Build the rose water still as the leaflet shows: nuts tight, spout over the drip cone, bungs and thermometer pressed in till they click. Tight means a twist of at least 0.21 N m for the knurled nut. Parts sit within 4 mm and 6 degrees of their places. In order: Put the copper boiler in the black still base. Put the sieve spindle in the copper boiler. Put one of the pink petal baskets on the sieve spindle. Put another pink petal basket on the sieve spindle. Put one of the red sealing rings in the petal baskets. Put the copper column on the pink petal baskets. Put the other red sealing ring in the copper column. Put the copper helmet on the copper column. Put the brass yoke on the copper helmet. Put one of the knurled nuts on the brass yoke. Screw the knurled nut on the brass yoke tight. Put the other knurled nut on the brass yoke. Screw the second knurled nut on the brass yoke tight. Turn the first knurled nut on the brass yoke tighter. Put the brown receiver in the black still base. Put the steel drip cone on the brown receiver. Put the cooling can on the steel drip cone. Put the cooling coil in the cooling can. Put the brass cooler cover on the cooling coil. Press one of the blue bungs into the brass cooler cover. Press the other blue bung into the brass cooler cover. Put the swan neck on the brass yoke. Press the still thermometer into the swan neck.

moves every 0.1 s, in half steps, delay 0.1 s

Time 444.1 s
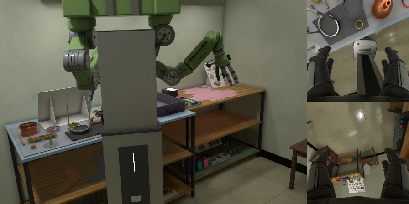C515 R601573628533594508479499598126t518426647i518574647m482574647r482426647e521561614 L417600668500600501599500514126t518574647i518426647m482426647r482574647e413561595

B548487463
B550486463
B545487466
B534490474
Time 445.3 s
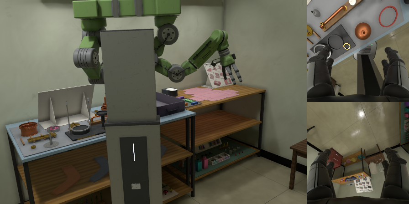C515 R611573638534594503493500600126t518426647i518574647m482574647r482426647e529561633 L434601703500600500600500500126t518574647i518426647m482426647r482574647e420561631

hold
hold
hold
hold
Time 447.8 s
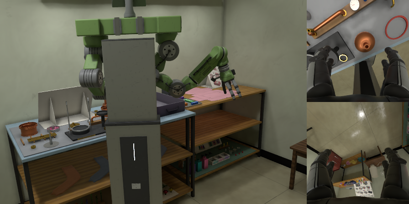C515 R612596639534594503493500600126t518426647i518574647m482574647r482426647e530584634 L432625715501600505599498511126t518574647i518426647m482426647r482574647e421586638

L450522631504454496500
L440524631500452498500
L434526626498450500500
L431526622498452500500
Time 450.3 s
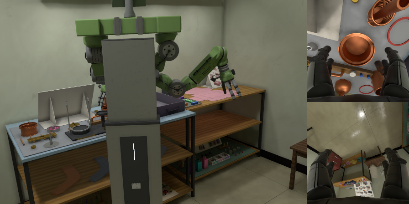C515 R612596639534594503493500600126t518426647i518574647m482574647r482426647e530584634 L403639776500600500565500576126t518574647i518426647m482426647r482574647e412574699

L499542486
L498540492
L500526496
L500508498502500502500
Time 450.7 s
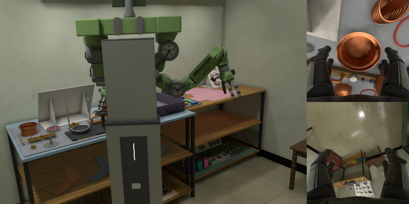C515 R612596639534594503493500600126t518426647i518574647m482574647r482426647e530584634 L403647774501600500565500576126t518574647i518426647m482426647r482574647e412577698

hold
hold
L498498498
hold
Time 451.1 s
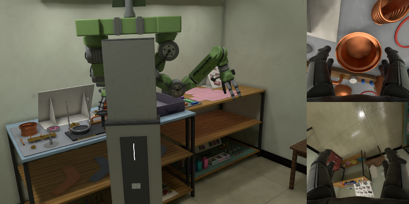C515 R612596639534594503493500600126t518426647i518574647m482574647r482426647e530584634 L403648774500600501565500576126t518574647i518426647m482426647r482574647e412578697

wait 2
L502500500t500494500i500506500m500506500r500494500
L504500502t500489500i500511500m500511500r500489500
L504500502t500488500i500512500m500512500r500488500
Lt500491500i500511500m500511500r500489500
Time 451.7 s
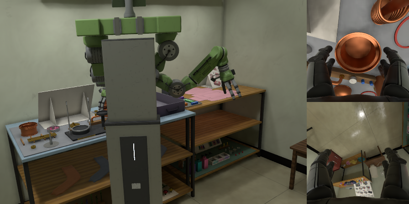C515 R612596639534594503493500600126t518426647i518574647m482574647r482426647e530584634 L403648775500600500565500576120t518568647i518432647m482432647r482568647e412577698

Lt500493500i500511500m500511500r500489500
L500496498t500495500i500499500m500499500r500496500
Lt500503501i500506501m500505501r500495501
Lt500496502i500516502m500516502r500484502
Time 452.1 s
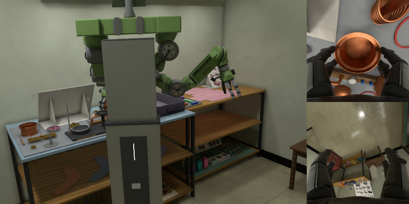C515 R612596639534594503493500600126t518426647i518574647m482574647r482426647e530584634 L403648775500600501565500576105t518560647i518438646m482439647r482560646e412577698

Lt500489502i500529501m500528501r500475501
Lt500486502m500527501r500472501
Lm500524501r500471501
R498490498 L500488498i500525501
R500474498e498474500 L500474498e500476504
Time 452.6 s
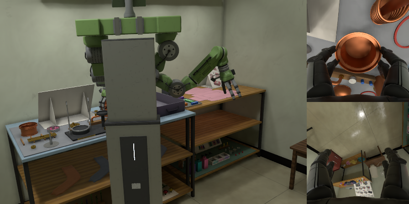C515 R612596639534594503493500600126t518426647i518574647m482574647r482426647e530584634 L403648775500600501565500576102t519560648i518442647m482443647r482560647e413577698

R500458496e498458500 L500454500e500454504
R500446496e500446500 L500440498r500472501e500444504
R498442496e502444500 L500434496e500446502
R500446496e502448500 L500440496e500448502
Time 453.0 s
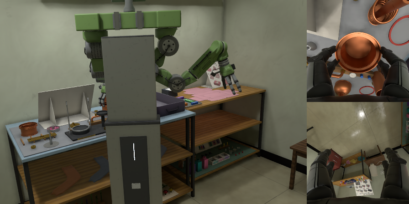C515 R612586639534594503493500600126t518426647i518574647m482574647r482426647e530576634 L403639775500600501565500576102t519560648i518442647m482443647r482560647e413571698

R500450496e502450500 L498444498e500448504
R500454498e500454500 L498450498e500450504
R500458498e498458500 L498454500e500452504
R500472498e498470500 L500470496e500460504
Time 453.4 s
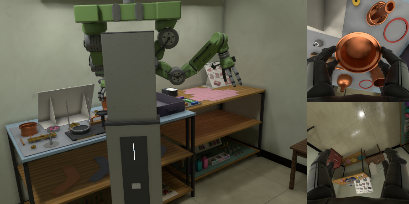C515 R612576639534594503493500600126t518426647i518574647m482574647r482426647e530565634 L403628775500600501565500576102t519560648i518442647m482443647r482560647e413560698

hold
hold
L500496498
hold
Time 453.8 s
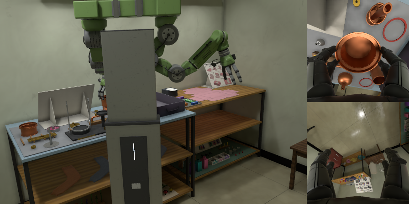C515 R612574639534594503493500600126t518426647i518574647m482574647r482426647e530562634 L403626775500600500565500576102t519560648i518442647m482443647r482560647e413556698

hold
L504476494500484500500
L509452488500466500500
L513418481500440500500
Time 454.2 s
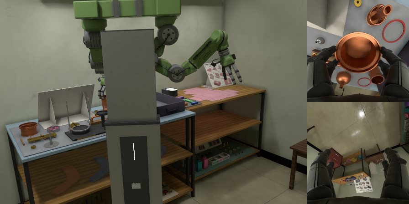C515 R612574639534594502493500600126t518426647i518574647m482574647r482426647e530562634 L404624775500600500559500581102t519560648i518442647m482443647r482560647e413556698

L518394473500418500500
L524374469500404500500r500470501
L528368466498400498500
L528368468498400498500
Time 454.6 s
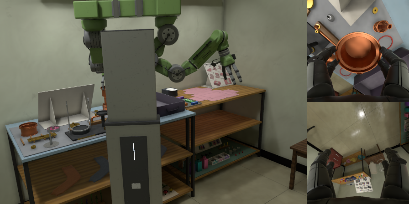C515 R612574639534594503493500600126t518426647i518574647m482574647r482426647e530562634 L408603769499600501505499600102t519560648i518442647m482443647r482560647e414555694

L526376471498404500500
L519402479498424500500r500472501
L511430487498448500500
L504462494498474500500
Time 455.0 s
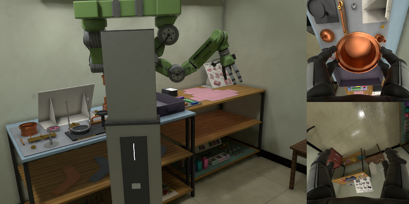C515 R612574639534594503493500600126t518426647i518574647m482574647r482426647e530562634 L412581765499600501448499585102t519560648i518442647m482443647r482560647e417546692

hold
hold
hold
L498496496
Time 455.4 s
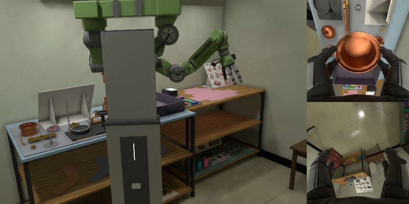C515 R612574639534594503493500600126t518426647i518574647m482574647r482426647e530562634 L413578765499600500442499581102t519560648i518442647m482443647r482560647e417543692

B496504497
B489512491
R496498494 B481521484
B474529479
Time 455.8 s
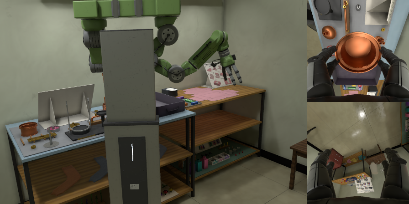C515 R610574635533594502494500600126t518426647i518574647m482574647r482426647e528562631 L413578764499600500443499582102t519560648i518442647m482443647r482560647e416543691

B467536474
B461542470
B457547466
B455550463
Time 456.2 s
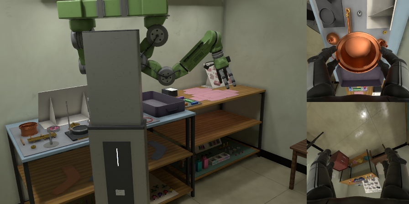C515 R594574609534594499502500600126t518426647i518574647m482574647r482426647e514561614 L408578752499600500450499586102t519560648i518442647m482443647r482560647e407543682

B453552462
B453552462
B455550464
B459546466
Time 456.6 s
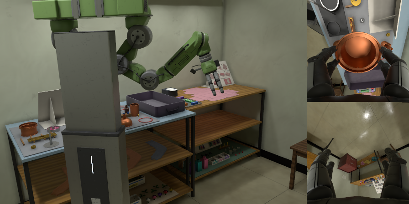C515 R572574577534594496513500599126t518426647i518574647m482574647r482426647e493562591 L402578740499600500459499591102t519560648i518442647m482443647r482560647e393543670

Li501525501m501523500r501471501 B463541470
B468535474
B474528479
B482520485
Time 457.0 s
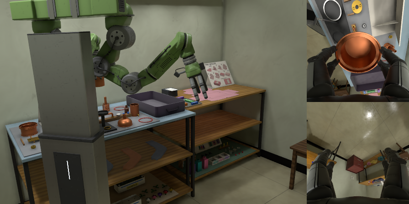C515 R551573554534594493521500598126t518426647i518574647m482574647r482426647e474562574 L395578730500600501467499594102t519560648i518442647m482443647r482560647e381543661

B490510492
B494504496
B491505495
B482510489
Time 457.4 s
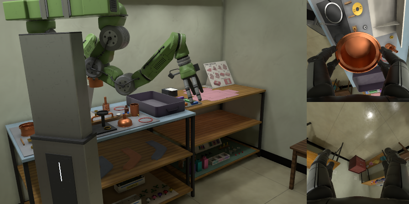C515 R546574548533594492523500597126t518426647i518574647m482574647r482426647e467562568 L394578728499600500469499595102t519560648i518442647m482443647r482560647e377543658

B471517483
B461522477
B453528473
B447531469
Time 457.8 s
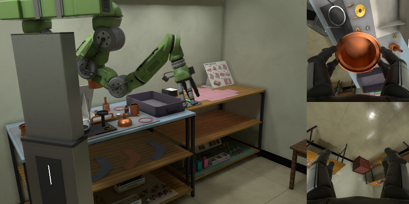C515 R535574531532594490528500596126t518426647i518574647m482574647r482426647e457561557 L393578719499600500475499597102t519560648i518442647m482443647r482560647e372543650

B443534466
B441535464
B440536463
B441535464
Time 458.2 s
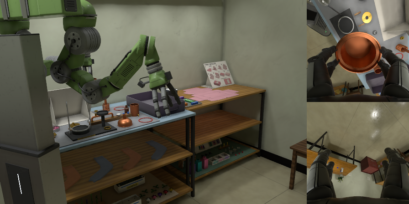C515 R509574500531594487538500593126t518426647i518574647m482574647r482426647e436562535 L387578700499600501484499599102t519560648i518442647m482443647r482560647e360543636

B444533466
B449531469
B455527473
B462522478
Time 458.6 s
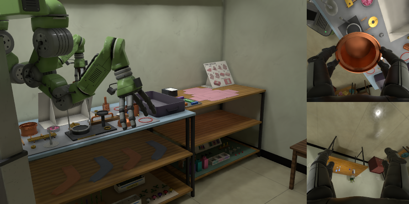C515 R482574473530594485546500589126t518426647i518574647m482574647r482426647e413562514 L379577684500600501494499600102t519560648i518442647m482443647r482560647e347543623

B471516483
B481511488
B491505494
hold
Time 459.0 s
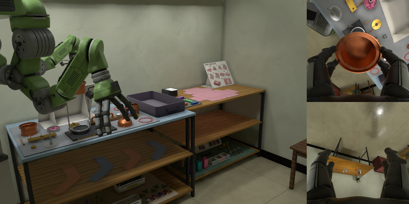C515 R468573461530594483550499586126t518426647i518574647m482574647r482426647e399562504 L374577677500600501498499600102t519560648i518442647m482443647r482560647e339543616

hold
Lt499488501i501525501m501523500r501471501
Li501524501m501523500r501471501
Li501524501m501523501r501471501
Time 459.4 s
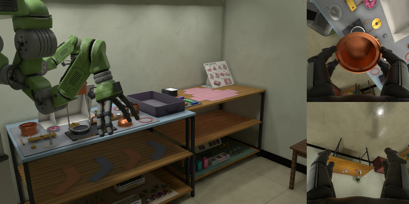C515 R470574462529594483550500586126t518426647i518574647m482574647r482426647e398562503 L376578678499600500498500600102t519560648i518442647m482443647r482560647e338543616

Li501524501m501523501r501471501
Li501524501m501523501r501471501
Li501525501m501523501r501470501
Li501525501m501523501r501470501
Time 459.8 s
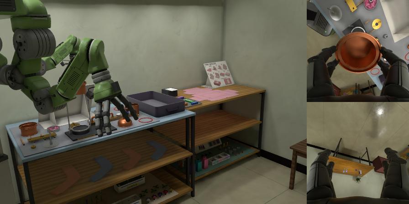C515 R468574461530594483550500586126t518426647i518574647m482574647r482426647e398562503 L375578677500600501498499600102t518560648i518442647m482443647r482560647e338543615

Li501525501m501524501r501471501
R498502498 L498500498i501525501m501524501r501471501
R496514496e500514500 L496510496i501525501m501524501r501471501e500512500
R496530496e500530500 L496526496i501525501m501523500r501471501e500528502
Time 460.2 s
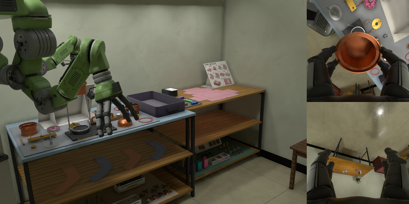C515 R469574461529594483550500586126t518426647i518574647m482574647r482426647e398562503 L376579677499600501498499600102t518560648i518442647m482443648r482560647e338543615

R496546498e500546500 L496542498i501525501m501523500r501471501e502544502
R498552500e500552502 L498548500i501525501m501523500r501471501e502550502
R500552500e500552500 L500548500i501525501m501523501r501471501e502550502
R500548498e500548500 L500544498i501525501m501523501r501471501e502548502
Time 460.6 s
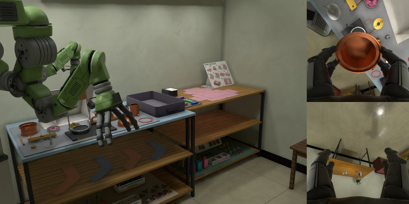C515 R469584461529594483550500586126t518426647i518574647m482574647r482426647e398570503 L375588677499600501498499600102t518560648i518442647m482443648r482560647e338551615

R498546496e500546500 L498542498i501525501m501523501r501471501e500546500
R496542496e500544500 L496540498i501525501m501523501r501471501e500542502
R496532498e502538500 L496530498i501525501m501523500r501471501e502534502
R498516498e504522498 L498512498i501525501m501523500r501471501e502518504
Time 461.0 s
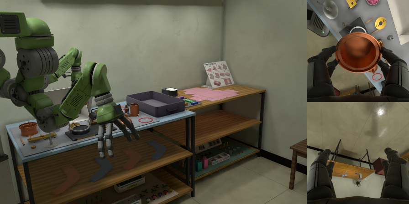C515 R469593461529594483550500586126t518426647i518574647m482574647r482426647e398580503 L375598677499600501498499600102t518560648i518442647m482443648r482560647e338561615

Li501525501m501523501r501470501e502506502
L498496498i501525501m501523501r501471501
Li501525501m501523501r501471501
Li501525501m501523501r501471501
Li501525501m501523500r501470501
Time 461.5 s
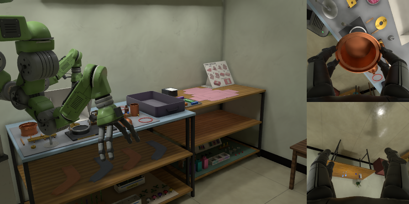C515 R469595461529594483550500586126t518426647i518574647m482574647r482426647e398583503 L376599677499600501498499600102t518560648i518442647m482443648r482560647e338564616

L492514500i501525501m501523501r501470501
L484536501500498500500i501525501m501523501r501471501e490524499
L478572501498496500500i501525501m501523501r501471501e485540491
L478598499500494500500i501525501m501523501r501471501e481548483
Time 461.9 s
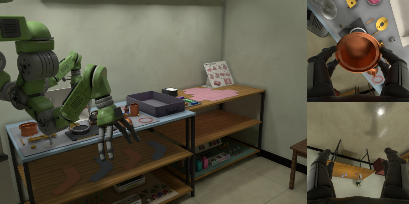C515 R469595461529594483550500586126t518426647i518574647m482574647r482426647e398583503 L374604678499600500497500600102t518560648i518442647m482443648r482560647e337567615

L486620495i501525501m501523500r501470501
L496624496i501525501m501523500r501470501
L500602494i501525501m501523501r501471501
L502570496i501525501m501523501r501470501
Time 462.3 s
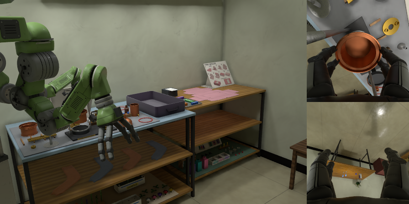C515 R469595461529594483550500586126t518426647i518574647m482574647r482426647e398583503 L372629677499600500495500600102t518560648i518442647m482443648r482560647e335579612

R498500498 L500534498i501525501m501523501r501471501
Li501525501m501523501r501470501
Li501525501m501523501r501470501
L498496498i501525501m501523501r501470501
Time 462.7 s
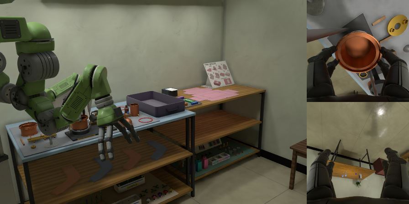C515 R469595461529594483550500586126t518426647i518574647m482574647r482426647e398583503 L372636677499600500495500600102t518560648i518442647m482443648r482560647e334584611

Li501525500m501523500r501470500
Li501525500m501523500r501470500
Li501525501m501523501r501470501
Li501525501m501523501r501470501
Li501524501m501523501r501470501
Li501525500m501523500r501470500
Li501525500m501523500r501470500
L500496500i501525501m501523501r501470501
L500498502498500498500i501524501m501523501r501470501
